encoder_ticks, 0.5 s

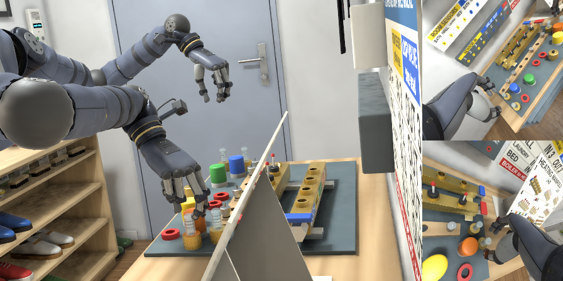R joints 76 25 -96 110 -136 106 -55, 493 -94 83, 0 0 -100, 76 -65 0, 43, tips 15 18 124, 24 76 125, 7 76 125, -10 41 66, -22 39 60. L joints 24 65 -3 104 80 -81 -14, 502 402 214, 0 0 -100, -86 51 0, 31, tips 15 -23 124, 24 -70 125, 7 -70 125, -10 -40 66, -21 -39 60. Torso joints 755. Base. Camera 688 -990 399, -15 97 -21, 98 12 -14
2915,2328,954,3299,504,3249,1421,43,15,18,124,24,76,125,7,76,125,-10,41,66,-22,39,60,2320,2787,2019,3231,2962,1128,1893,31,15,-23,124,24,-70,125,7,-70,125,-10,-40,66,-21,-39,60,755,0,0,2048

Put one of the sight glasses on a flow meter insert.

2919,2307,853,3255,492,3165,1475,43,15,19,125,24,76,125,6,75,125,-10,40,66,-21,39,60,2319,2787,2019,3232,2961,1128,1894,31,15,-23,124,24,-70,125,7,-70,125,-10,-40,66,-21,-39,60,755,0,0,2048
